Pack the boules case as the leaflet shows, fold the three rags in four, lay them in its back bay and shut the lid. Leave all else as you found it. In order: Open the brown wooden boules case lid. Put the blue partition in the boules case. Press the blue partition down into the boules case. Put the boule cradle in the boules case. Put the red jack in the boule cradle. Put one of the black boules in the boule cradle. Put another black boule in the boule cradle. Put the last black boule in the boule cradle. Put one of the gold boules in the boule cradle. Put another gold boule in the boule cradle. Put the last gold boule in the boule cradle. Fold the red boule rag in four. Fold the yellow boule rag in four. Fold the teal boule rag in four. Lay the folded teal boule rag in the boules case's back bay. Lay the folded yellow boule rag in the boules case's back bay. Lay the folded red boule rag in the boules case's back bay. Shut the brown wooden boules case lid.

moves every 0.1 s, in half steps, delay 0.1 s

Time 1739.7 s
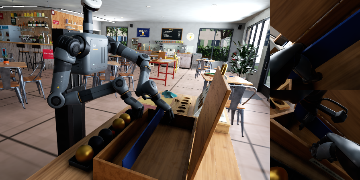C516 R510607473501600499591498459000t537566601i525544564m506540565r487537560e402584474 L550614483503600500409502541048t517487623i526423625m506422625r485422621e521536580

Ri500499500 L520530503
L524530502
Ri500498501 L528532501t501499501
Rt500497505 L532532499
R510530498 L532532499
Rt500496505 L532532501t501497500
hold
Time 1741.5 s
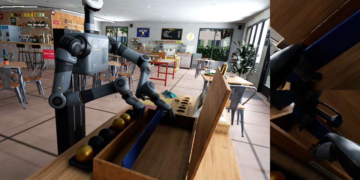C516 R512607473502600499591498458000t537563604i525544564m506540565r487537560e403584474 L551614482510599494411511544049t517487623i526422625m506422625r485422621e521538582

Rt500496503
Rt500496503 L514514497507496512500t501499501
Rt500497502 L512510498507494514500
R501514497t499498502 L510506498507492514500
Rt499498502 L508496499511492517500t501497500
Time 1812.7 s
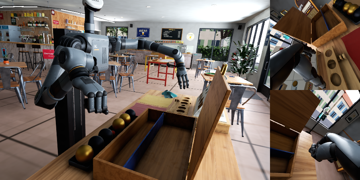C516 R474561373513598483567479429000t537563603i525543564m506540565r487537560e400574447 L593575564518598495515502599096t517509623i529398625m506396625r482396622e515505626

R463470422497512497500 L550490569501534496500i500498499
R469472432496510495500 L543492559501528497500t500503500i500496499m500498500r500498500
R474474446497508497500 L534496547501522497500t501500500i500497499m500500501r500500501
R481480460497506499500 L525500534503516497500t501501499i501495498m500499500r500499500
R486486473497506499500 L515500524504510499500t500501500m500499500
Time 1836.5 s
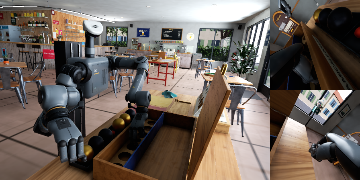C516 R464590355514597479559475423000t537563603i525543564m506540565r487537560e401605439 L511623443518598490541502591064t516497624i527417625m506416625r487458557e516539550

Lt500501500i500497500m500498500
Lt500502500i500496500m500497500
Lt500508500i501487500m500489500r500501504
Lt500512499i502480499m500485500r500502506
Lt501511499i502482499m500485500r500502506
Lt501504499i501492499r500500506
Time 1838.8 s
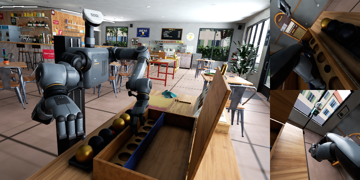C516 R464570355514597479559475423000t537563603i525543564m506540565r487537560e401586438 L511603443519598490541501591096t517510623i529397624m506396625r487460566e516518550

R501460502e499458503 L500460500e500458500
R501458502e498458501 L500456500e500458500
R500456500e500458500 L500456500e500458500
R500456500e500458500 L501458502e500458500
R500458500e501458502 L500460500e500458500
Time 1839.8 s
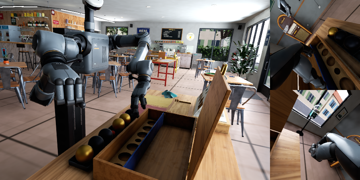C516 R464547355514597479559475423000t537563603i525543564m506540565r487537560e401563438 L511580443519598490541501591096t517510623i529397624m506396625r487460566e516495550

R501460502e499460503 L501460502e500460500
R500460500e499458503 L500460500e500458500
R500454500e500456500 L500456500e500456500
R500456500e500458500 L498456501e500458500
R500458500e500460500 L500458500e500458500
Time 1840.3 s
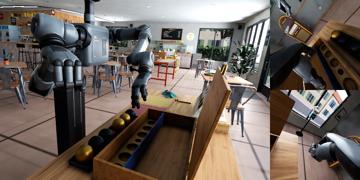C516 R464536355514597479559475423000t537563603i525543564m506540565r487537560e401551438 L511569443519598490541501591096t517510623i529397624m506396625r487460566e516484550

R500460500e501460502 L500460500e500460500
R500462500e499460503 L500460500e500460500
R501468502e498462505 L500466500e499462498
R501476502e498470507 L501476502e499470496
R500484500e499482504 L501486502e499482498
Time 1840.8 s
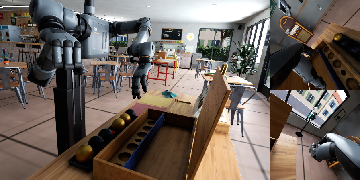C516 R464526355514597479559475423000t537563603i525543564m506540565r487537560e401541439 L511559442519598490541501591096t517510623i529397624m506396625r487460566e516474549

L500494500
R500498500 L500498500
hold
hold
hold
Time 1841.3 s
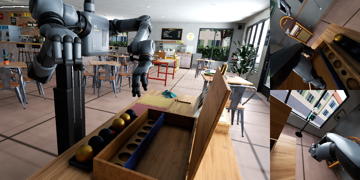C516 R464525355514597479559475423000t537563603i525543564m506540565r487537560e401541439 L511558443519598490541501591096t517510623i529397624m506396625r487460566e516473549

Ri500499501
Rt499494506i499494515m500499506
Rt496476517i499501541m500501525r500500501
Rt487446521i501532558m500530553r500501504
Rt484443512i505563546m500554551
Rt486453502i505557520m500562531r500502504
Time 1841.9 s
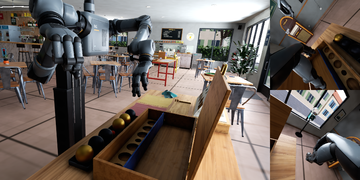C516 R464525355514597479559475423037t527514626i526570624m506565618r487538563e401541439 L511558443519598490541501591096t517510623i529397624m506396625r487460566e516473549

Rt490473496i503535499m500540507r500502504
Rm500519499
Ri501506498
hold
Rm500501500
hold
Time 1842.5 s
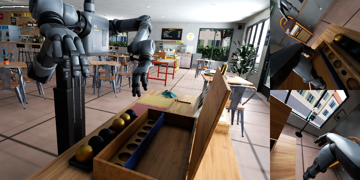C516 R464525355514597479559475423096t517488622i529606623m506607624r487540567e401541439 L511558443519598490541501591096t517510623i529397624m506396625r487460566e516473549

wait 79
R503508514i500499500m500499500 L498506518501500502500
R507518531502502499500t500503501i500497501m500497500 L497514539501498504500i500501500m500501499
R513530553504504501500 L500524564504498505500
R517540570504504501500t499505501i500496501m500497500 L500530583504498505500t500499500m500501500e522484549
R520550578506504500500m500496500 L498538594505498507500
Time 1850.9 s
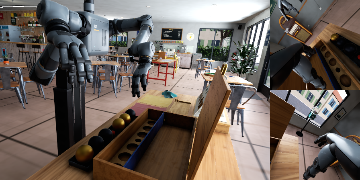C516 R467531365514597481557477421096t517491623i529602624m506604624r487540567e399545446 L510562455516598493540500592096t517509623i529398624m506397624r487460566e519471557

R520554580506504500500t500505500i500496500 L497542599507498508500
R520558580507504502500t500504501i500498500m500499500 L496544601507498508500
R523558581507506502500t500512502i500495501m500495501r500500498 L497540599505498509500t500500501
R521556582508506499500t500503500i500497500m500494500r500500501 L495540593505498509500
R520554584508504499500t500508501i500496501m500496501r500500499 L493542587507496508500
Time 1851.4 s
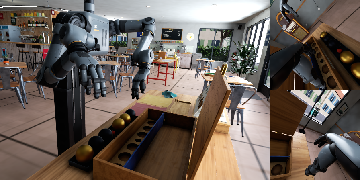C516 R472546387513598486553481417079t517501625i528596625m506597625r487540566e397553464 L510573481509600497538499592095t517509623i529398624m506397625r487460566e525474577

R519554582507504502500t500497499i500500499m500499500r500500501e471504555 L491540576505486507500i500501500
R516554579507504502500t500502500i500497500m500495500e455492540 L492534560501472504500
R513554576506504500500t500500499m500496499e446486528 L488532545499464503500
R513554576506502500500t500502500i500495500m500496500e457488533 L488532536499462503500
R511552572505490502500t500503500m500495500e462488537 L488530532498462501500
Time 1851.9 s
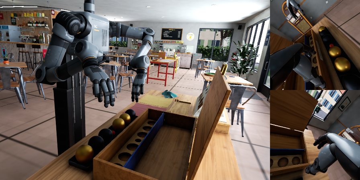C516 R477561409512599491550486415073t517503624i528592625m506592624r487540567e387551476 L507583496505600501514499599094t517509623i529399624m506398625r487460566e525494599

R510548569501474504500t500504500i500496500m500495500e460482531 L487528530498464501500
R504544564498466505500i500496500m500495500 L486528531498464501500
R501542561497464503500t500503500i500495500m500495500 L484530531498464501500
R501544561497466503500t500503500m500497500 L487532534498462501500
R501546561498466505500t500503500i500496500m500496500 L486530533498462501500
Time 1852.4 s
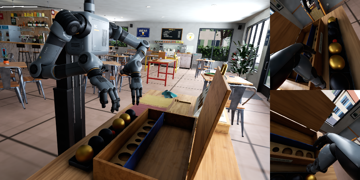C516 R478573426510599492572487432061t517507624i527585625m506585625r487540567e375546483 L503590504503600500480500598094t517509623i529399624m506398625r487460566e516513612

R501546561498466505500t500503500i500497500 L487532530499462503500
R500544559498466505500t500503500i500496500m500496500 L487532528499464503500e461546527
R499546562498466505500t500503500 L487532530498464501500e460542525
R500548564498464505500t500504500i500496500m500496500 L486534533498464501500e458540524
R502546565498464505500t500504500 L488540526498470501500e461538514
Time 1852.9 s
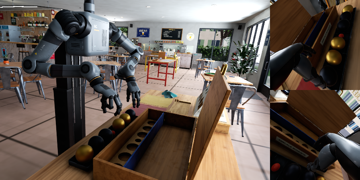C516 R479586443507599492591490459051t517512624i527580625m506580625r487540567e367540482 L500599512501600499447501585094t517509623i529399624m506398625r487460566e504525620

R502544565498466505500t500504500i500496500m500496500 L493546515498478501500
R501546561498466505500t500504500 L496554506
R499548556497466503500t500506499i500496499m500496499r500500499 L498558501
R499554543499474503500t501517497i499491499m500491498r500500497 L500552500
R500560530501484502500t500501500i500499500m500499500r500501500 L501544502
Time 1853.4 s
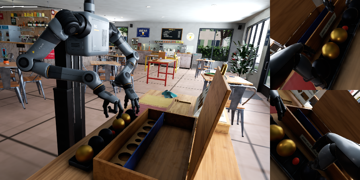C516 R479599459506599491599493488034t517522623i526573624m506573624r487540566e365537476 L499613514501600499439502579094t517509623i529399624m506398625r487460566e497533619

R500564517500492500500m500502501r500500501 L499532503e495510493
R496564508t499493501 L499522503500500500500
R494560502 L501512502
R496554501m500501500
R501546502
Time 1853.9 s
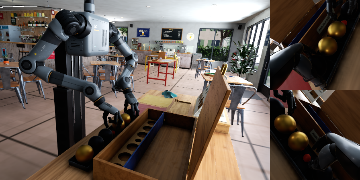C516 R478615461506599491599493491039t517519623i526575625m506575625r487540567e368540478 L499618515501600499439502579094t517509623i529399624m506398625r487460566e496535618

R503538501
R502528499
R502520499
hold
hold
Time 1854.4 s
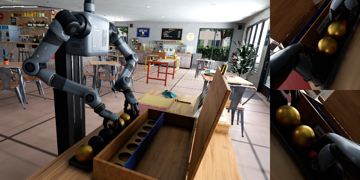C516 R479622461506599491599493491039t517519623i526575625m506575625r487540567e371542480 L499618515501600499439502579094t517509623i529399624m506398625r487460566e496535618

hold
hold
hold
R497500499
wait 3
Rt500505500i500496500m500495500
hold
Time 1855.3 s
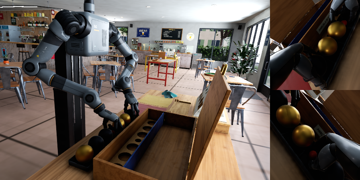C516 R478622461506599491599493491039t517519623i526574625m506575625r487540567e371542480 L499618515501600499439502579094t517509623i529399624m506398625r487460566e496535618

Rt500505500i500495500m500495500
Rt500504500i500496500m500495500
Rt500503500i500496500m500495500
Rt500504500i500495500m500495500
Rt500499500i500501500m500495500
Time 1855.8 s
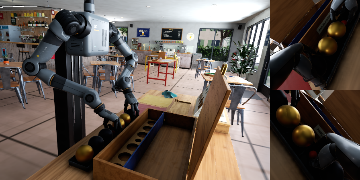C516 R478622461506599491599493491026t517525624i525568625m506566625r487540567e371542480 L499618515501600499439502579094t517509623i529399624m506398625r487460566e496535618

Ri500501500m500495500
Rt500502500i500498500m500499500
Rt500508499i500495500m500499499r500500499
Ri500496499m500500499r500500497
Rm500498499
